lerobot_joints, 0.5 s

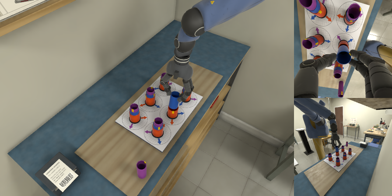R joints 22 126 -48 122 -51 21 -39, 372 -729 169, 6 8 -99, -82 57 0, 35, tips 0 -29 176, 15 29 178, -15 28 178. Torso joints 705. Camera 583 -109 887, -9 -65 -76, -99 13 0
{"j1.pos": 22.5, "j2.pos": 126.1, "j3.pos": -48.2, "j4.pos": 121.6, "j5.pos": -50.6, "j6.pos": 21.1, "j7.pos": -38.6, "grip.pos": 23, "thumb_x.pos": 0.0, "thumb_y.pos": -29.1, "thumb_z.pos": 176.3, "index_x.pos": 15.2, "index_y.pos": 28.7, "index_z.pos": 177.9, "middle_x.pos": -15.2, "middle_y.pos": 28.3, "middle_z.pos": 177.9, "t1.pos": 704.8}

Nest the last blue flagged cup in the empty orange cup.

{"j1.pos": 23.0, "j2.pos": 125.2, "j3.pos": -49.9, "j4.pos": 120.7, "j5.pos": -49.6, "j6.pos": 21.6, "j7.pos": -38.0, "grip.pos": 14, "thumb_x.pos": 0.0, "thumb_y.pos": -20.6, "thumb_z.pos": 174.4, "index_x.pos": 15.2, "index_y.pos": 22.3, "index_z.pos": 176.8, "middle_x.pos": -15.2, "middle_y.pos": 22.0, "middle_z.pos": 176.8, "t1.pos": 704.8}
